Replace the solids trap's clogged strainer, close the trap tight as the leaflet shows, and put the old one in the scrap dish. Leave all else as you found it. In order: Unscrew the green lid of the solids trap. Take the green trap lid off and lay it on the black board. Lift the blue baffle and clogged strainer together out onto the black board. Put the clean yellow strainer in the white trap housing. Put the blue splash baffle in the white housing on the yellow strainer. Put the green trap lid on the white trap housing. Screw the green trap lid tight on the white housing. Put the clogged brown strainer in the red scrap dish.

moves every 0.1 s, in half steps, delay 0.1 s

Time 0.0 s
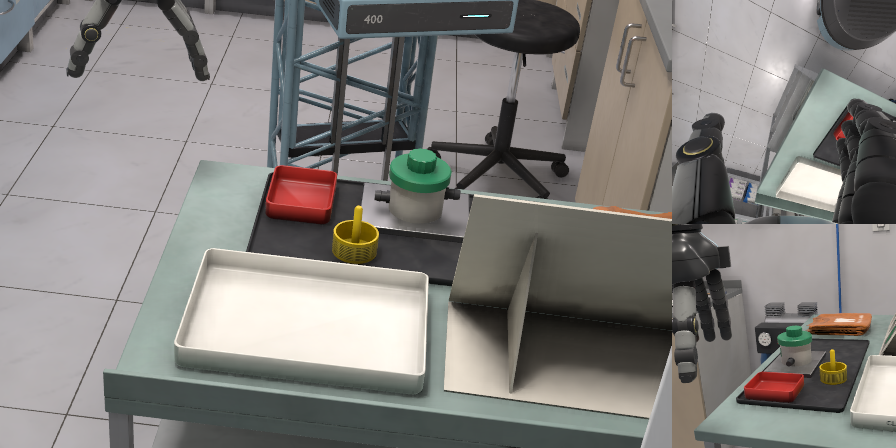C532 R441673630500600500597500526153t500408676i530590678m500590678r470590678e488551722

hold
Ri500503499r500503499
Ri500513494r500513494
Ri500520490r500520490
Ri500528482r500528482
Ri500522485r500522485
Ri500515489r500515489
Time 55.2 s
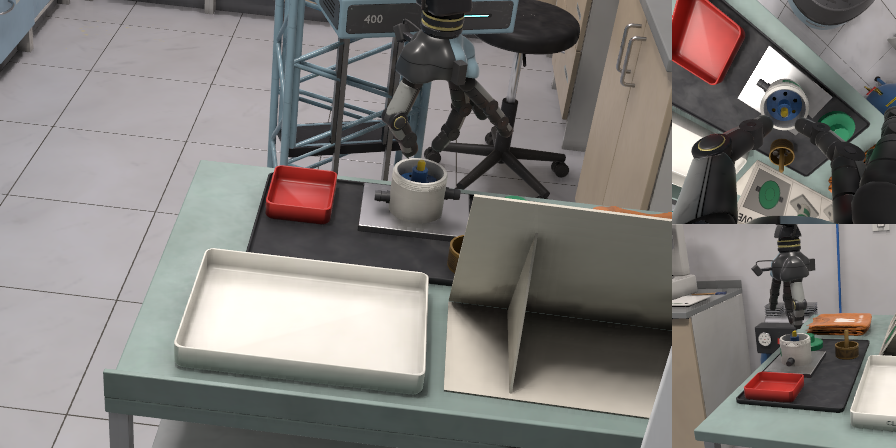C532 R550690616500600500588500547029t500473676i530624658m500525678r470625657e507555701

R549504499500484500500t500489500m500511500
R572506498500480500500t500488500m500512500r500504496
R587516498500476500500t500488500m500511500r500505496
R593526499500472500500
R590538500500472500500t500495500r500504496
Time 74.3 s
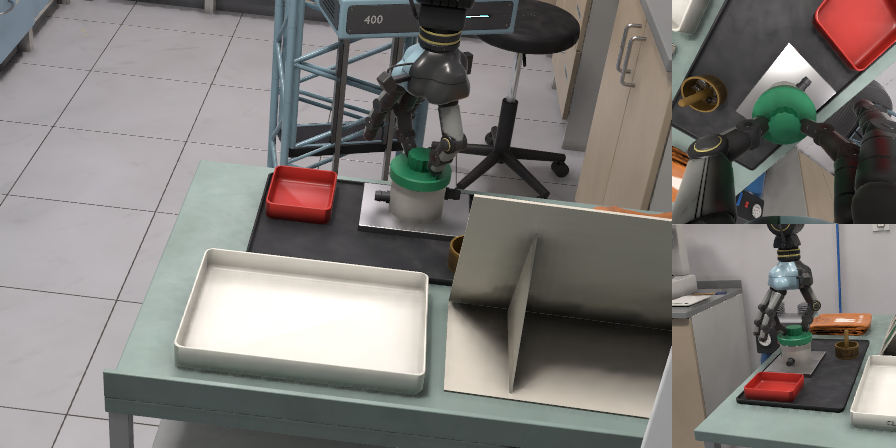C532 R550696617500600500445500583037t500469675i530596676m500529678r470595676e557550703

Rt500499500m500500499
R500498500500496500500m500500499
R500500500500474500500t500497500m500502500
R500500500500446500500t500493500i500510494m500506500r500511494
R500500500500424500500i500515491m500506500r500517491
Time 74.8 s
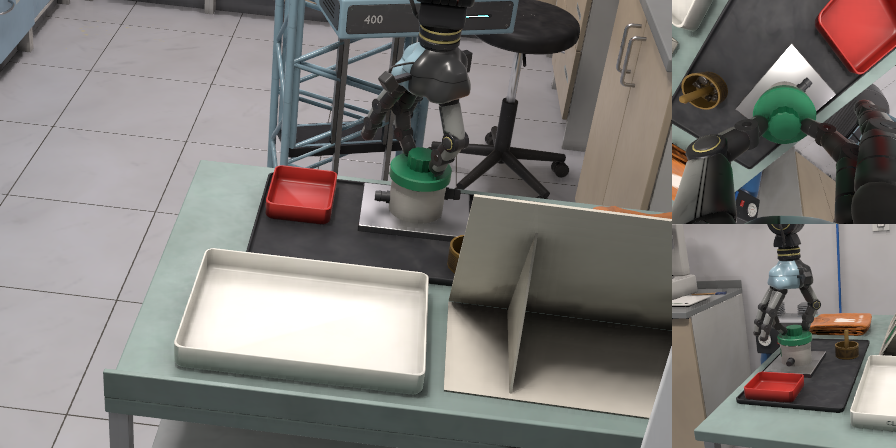C532 R550695616500600500438500579042t500467676i530597676m500532678r470595676e556549703

R500500500500412500500i500516490r500517490
R500500500500406500500t500498500i500516489m500501500r500516490
R499498502500406500500i500513490r500514490
R499498502501406498500i500510492r500511492
R500500500501406498500e460500497
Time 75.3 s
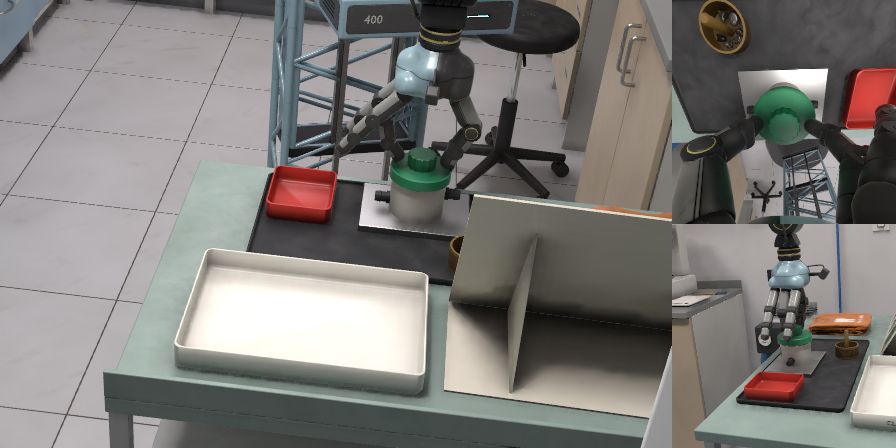C532 R550695616500600500400500509053t500461676i530619662m500537678r470619662e549549703

R500502500500406500500i500503497r500503497
R500500500500406500500
R502498501500406500500
R500500500500406500500
R499500502501406498500
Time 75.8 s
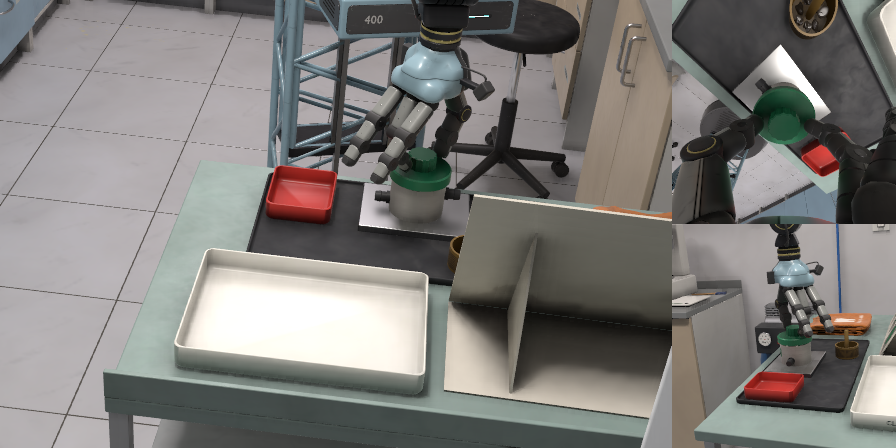C532 R550695616500600500431499427053t500461676i530624657m500537678r470624657e540549702

R500500500503406499500
R498500499500406500500e459504494
R500500500500406500500
R499498502500406500500
R500500500501406498500
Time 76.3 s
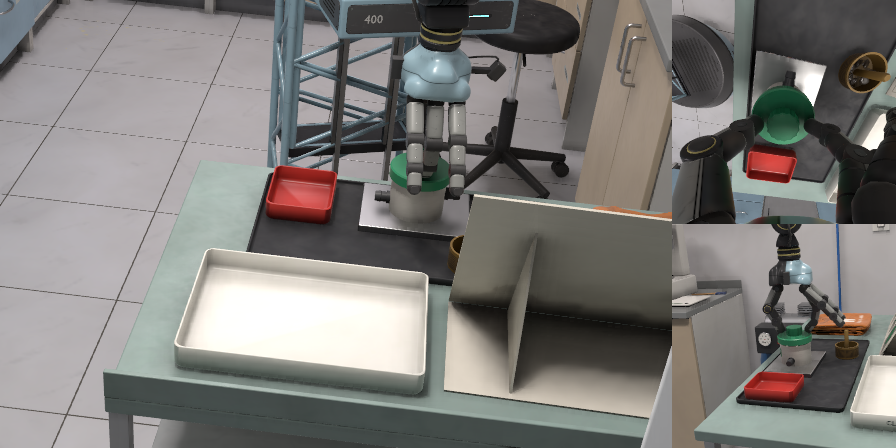C532 R550695617500600500514500401053t500461676i530624657m500537678r470625657e530549701

R500502500501406498500
R498502499500406500500
R500500500500406500500
R500498500500406500500
R498500499500406500500e454514494
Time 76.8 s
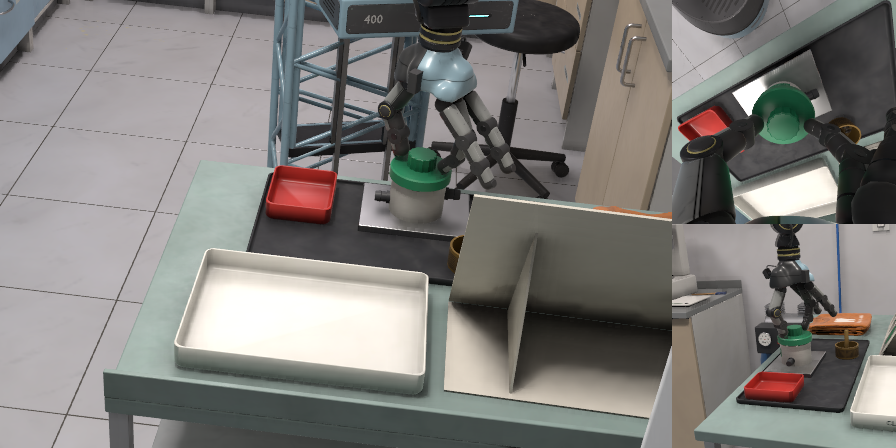C532 R550695617500600500586500450053t500461676i530624657m500537678r470625657e521551700

R500500500502406501500
R500500500502406501500
R500500500500406500500
R500500500501406498500
R500500500501406498500e449524492
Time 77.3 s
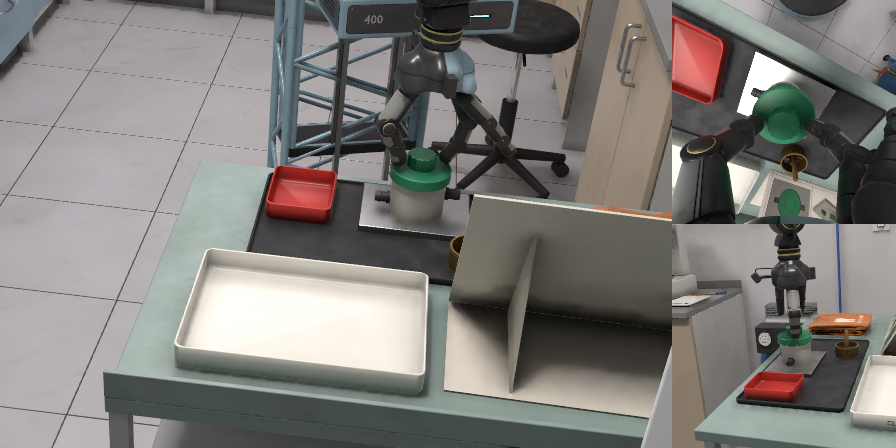C532 R550695617500600500593500537053t500461676i530624657m500537678r470625657e509555699

R500502500500414500500
R500502500500428500500
R502500501500452500500
R501500498500480500500
R500500500
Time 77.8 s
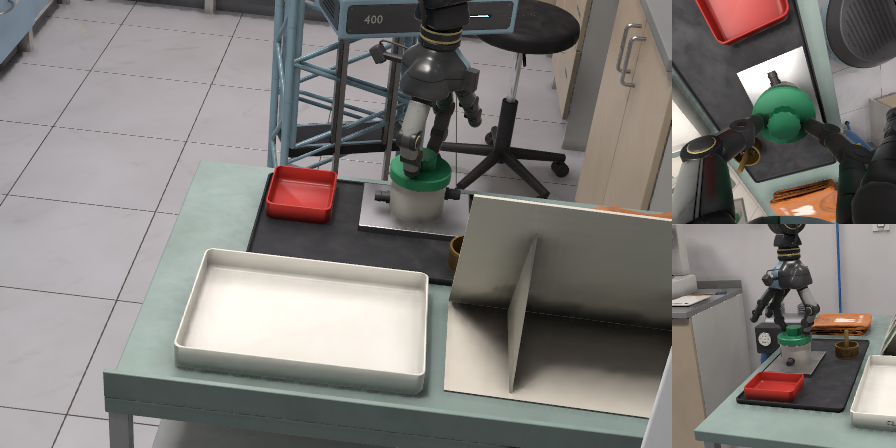C532 R550695617500600500546500589053t500461676i530624657m500537678r470625657e499560697

hold
hold
Rt500504500m500497500
R500502500t500507500m500493500
Rt500510500m500490500
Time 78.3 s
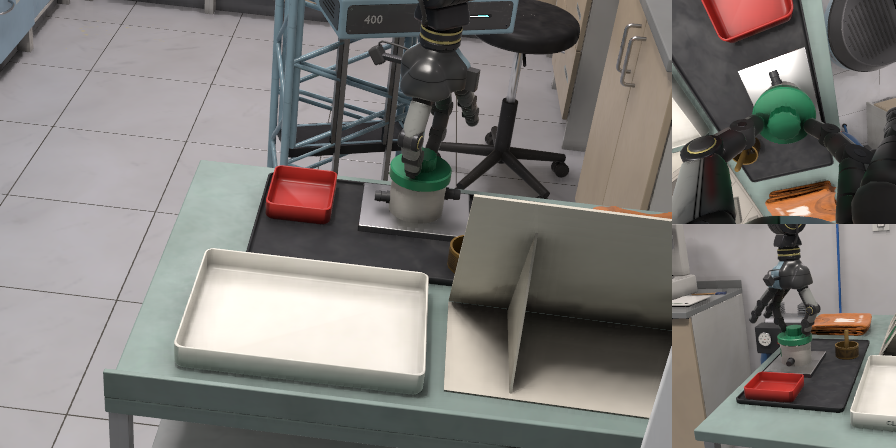C532 R550695617500600500544500590051t500462676i530624657m500536678r470625657e499560697

Rt500503500m500498500
R500500500500518500500t500507498i500497503m500490497r500497503
R500500500500544500500t500516495i500494505m500475492r500493506
R501500498500568500500t500525491i500493506m500462484
R501498498500584500500t500525491i500492506m500462484r500492506
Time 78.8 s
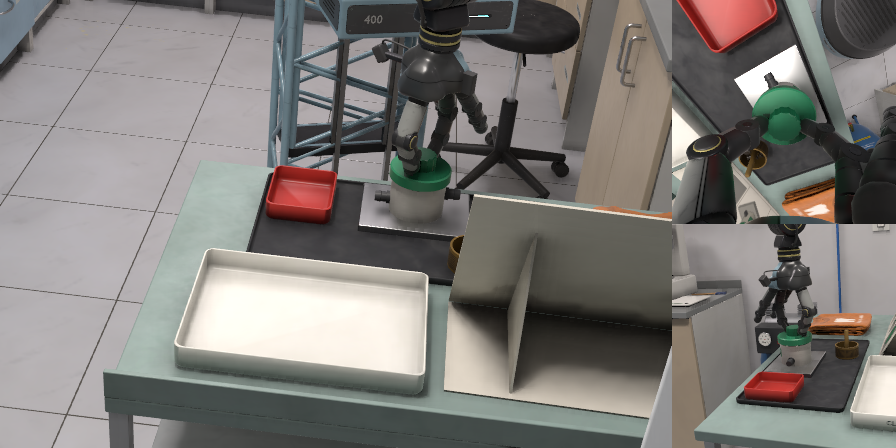C532 R550696617500600500563500578037t500469675i530621660m500529677r470621660e501559697

R501498498500592500500t500526491i500492506m500462484r500492506e541480508
R500498500500594500500i500492506r500492506
R500498500499596502500i500492505r500492505
R502498501499596502500i500492505r500492505
R502498501498594499500i500492505r500492505
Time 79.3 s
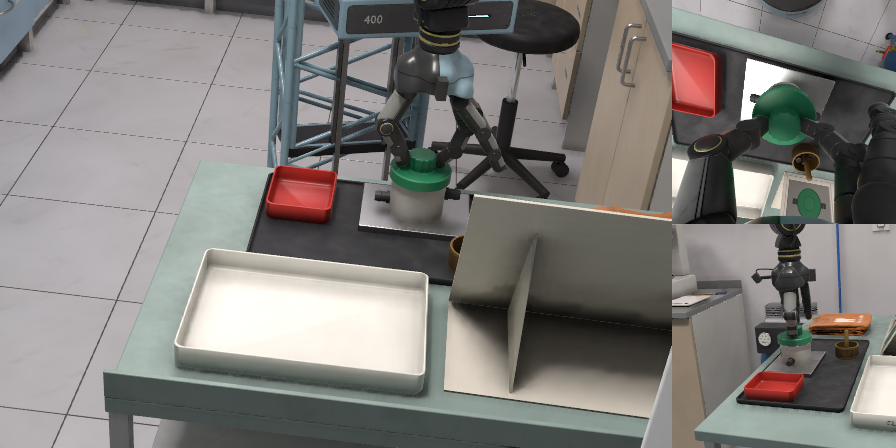C532 R550696617500600500600500501036t500470675i530609669m500529677r470609669e513554699

R500498500500594500500t500526490i500492505r500492505
R501498498500594500500i500492505r500492504e536490503
R501498498499594502500i500493504
R500498500499594502500
R503498499500594500500i500498501r500496502
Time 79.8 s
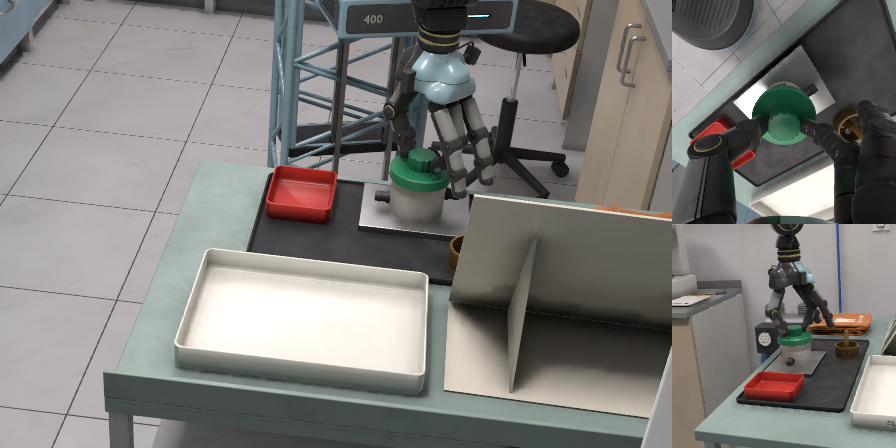C532 R550696617500600500563500422036t500469675i530598675m500528677r470598675e523551700

R503498499500594500500
R501498498500594500500
R501498498499594502500e529496505
R501498498499594502500
R501498498500594500500
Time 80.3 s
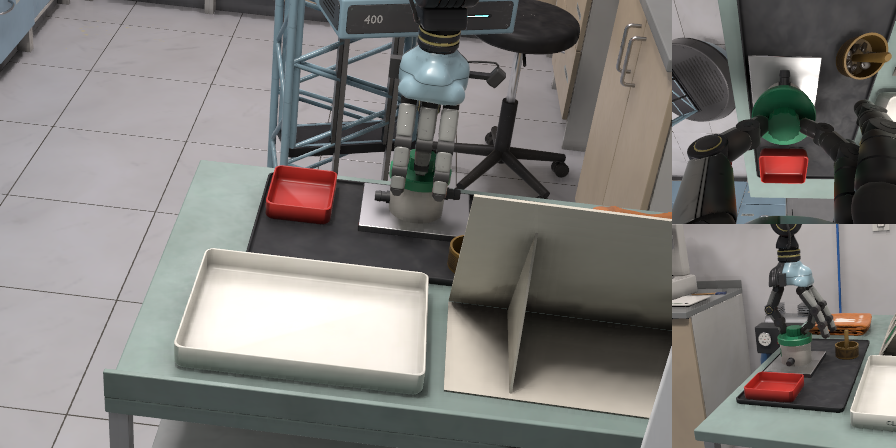C532 R550696617500600500479500402036t500469675i530597676m500528677r470595677e533550701

R501498498500594500500
R501498498499594502500
R501498498499594502500
R501498498500594500500
R501498498500594500500
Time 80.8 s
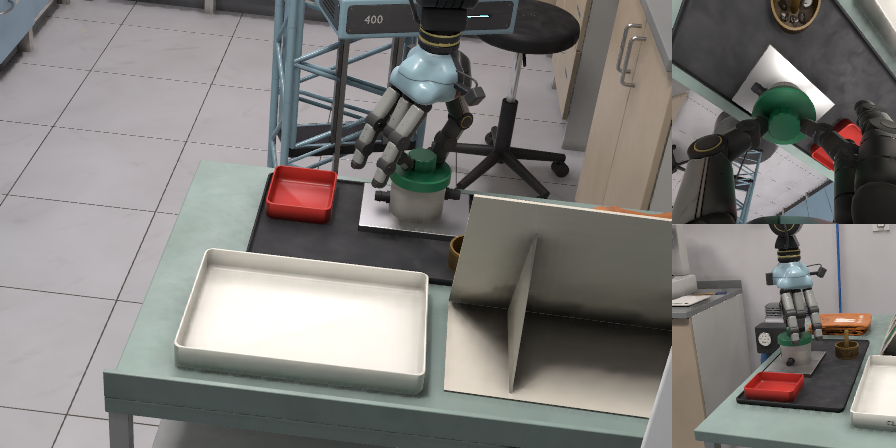C532 R550696617500600500410500456036t500470675i530597676m500529677r470595677e542549702

R501498498499594502500
R501498498499590502500
R501498498500584500500
R498498499500572500500
R500498500500556500500e513500501
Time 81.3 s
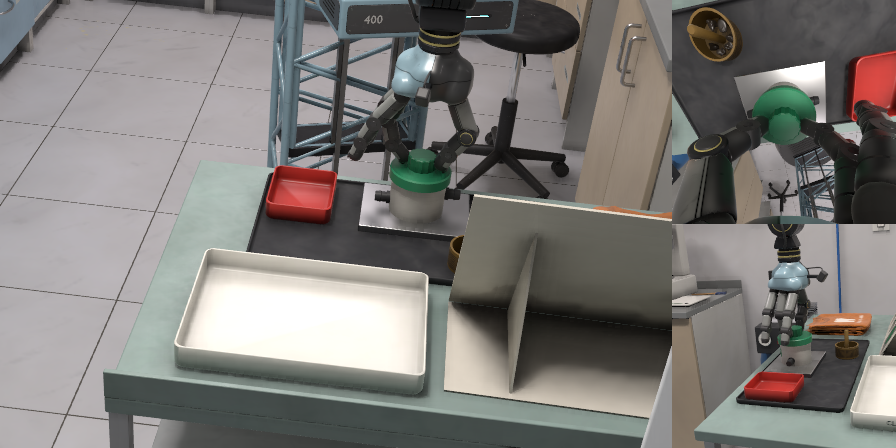C532 R550696617500600500407500537036t500470675i530597676m500529677r470595677e552549702

R500498500500542500500
R498498499500532500500
R500498500499528502500
R500498500500528500500
R498498499500528500500
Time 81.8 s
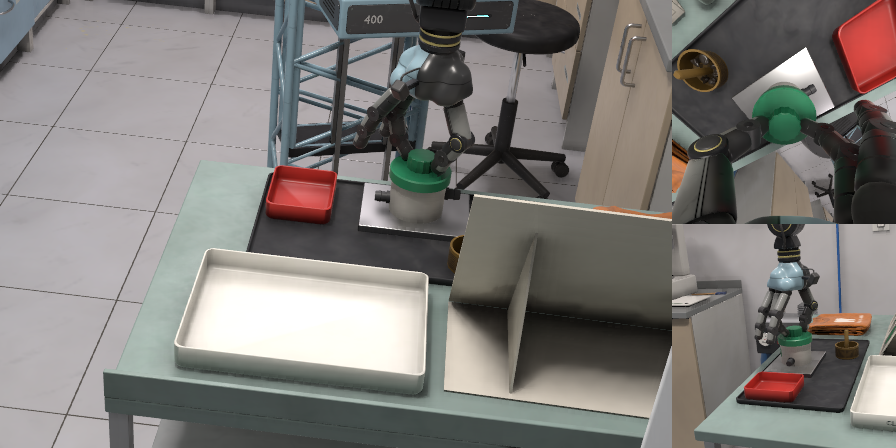C532 R550696617500600500426500567036t500470675i530597676m500529677r470595677e555550702

R498498499500526500500
R500498500500522500500
R500498500500516500500
R500498500500512500500
R500498500500512500500
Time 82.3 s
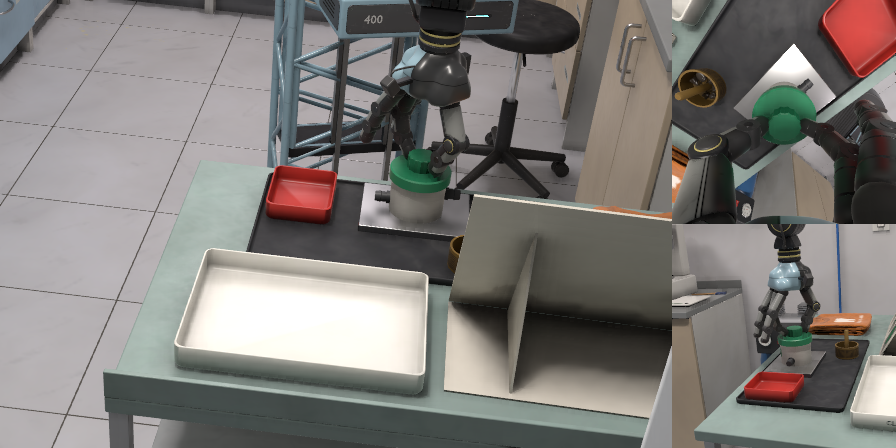C532 R550697617500600500439500579036t500470675i530597676m500529677r470595677e557550702

R498498499500512500500
R500500500500496500500
hold
hold
hold
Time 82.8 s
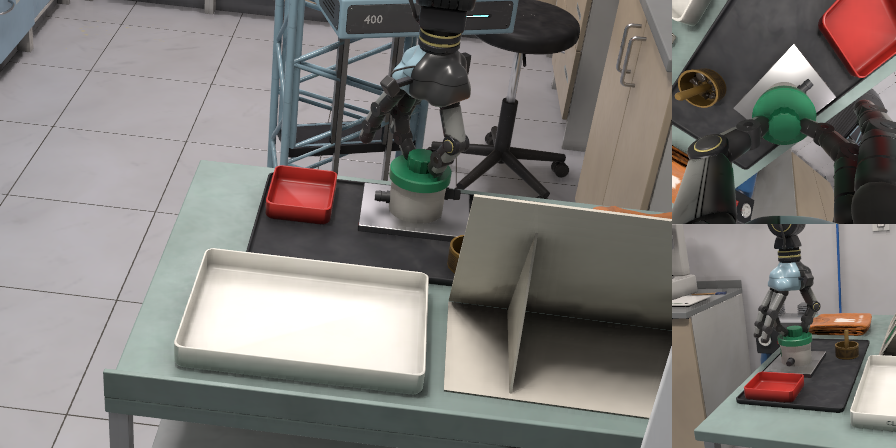C532 R550697616500600500439499579036t500470675i530597676m500529677r470595677e558550702

hold
R500498500t500513496m500479493
Rt500501500m500499500
Rt500499500m500501500
hold
Rt500499500
R499498502m500500499
R499488502t500495500i500502499m500504500r500502499
R500474500t500493500i500514492m500506500r500516491
R502460496498498499500t500493500i500520487m500505501r500519489
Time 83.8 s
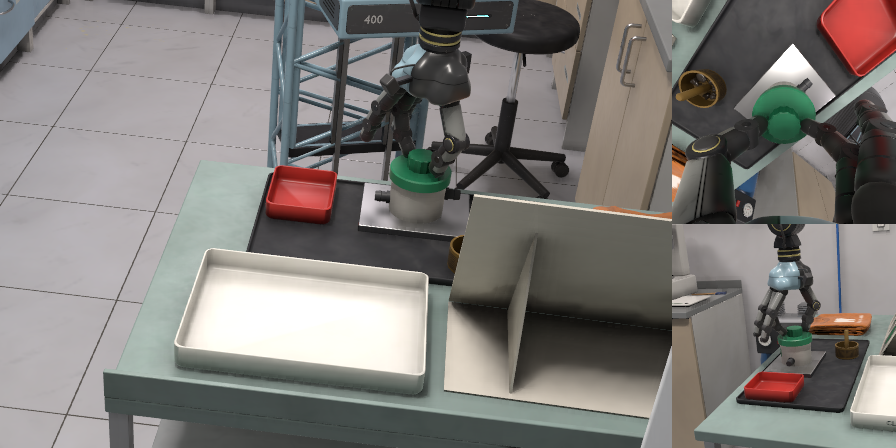C532 R550695617500600500440499580043t500466676i530597676m500532677r470595677e558550703

R505454489498494499500t500497500i500520486m500502500r500519488
R518466466500480500500i500514490r500515489
R531484442502466501500i500509493r500512491
R542500423503456499500i500505496
R546508415501450498500i500502498r500505496
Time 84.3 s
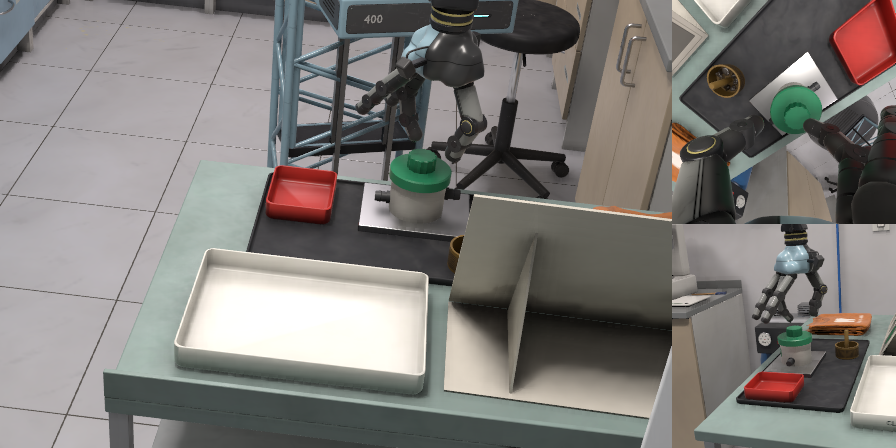C532 R554687610500600500429500570052t500461676i530622659m500536678r470620661e557549703

R545514413498448499500i500503497
R545520417498450499500i500504496
R538526432498460499500
R526532448498470499500
R515528467498480499500
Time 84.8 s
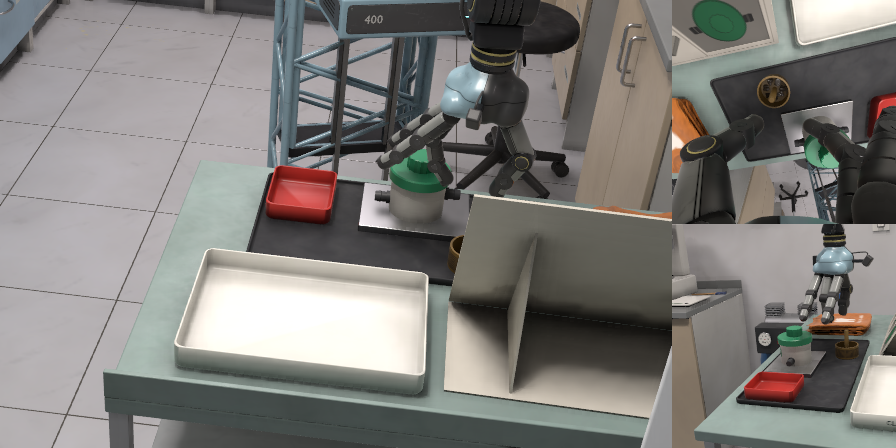C532 R565691588500600501405499532052t500461676i530622660m500536678r470625657e560562686

R510518483498490499500i500503497
R505508494498496499500
hold
hold
Ri500503497
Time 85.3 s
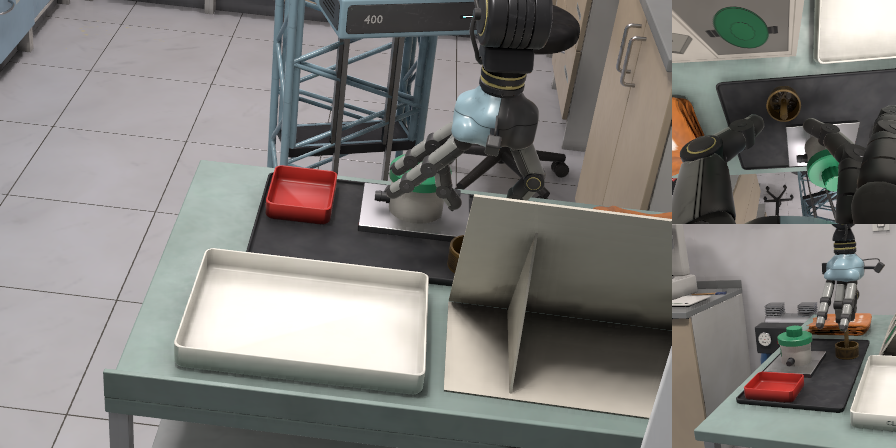C532 R568695583500600500402500522052t500461676i530621660m500536678r470625657e560566681

R500500500t500501500i500504496m500499500
R500510500t500505500m500496500
R500522500
R499534502t500505500m500496500
R499538502t500505500m500496500e493512486
R500530500t500505500m500496500e494510489
